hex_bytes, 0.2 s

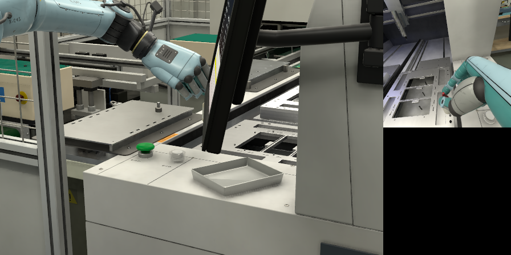R 33 311 1394, 50 74 46, 67 1 -74, 0, tips 18 43 147, 19 67 149, 8 53 75, -12 51 67, -26 50 61. Camera 442, 0 27 96, 100 1 0

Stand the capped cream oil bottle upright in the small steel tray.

79A9C77C863981B9DBFFF800800800800800800800800800800800800800800800
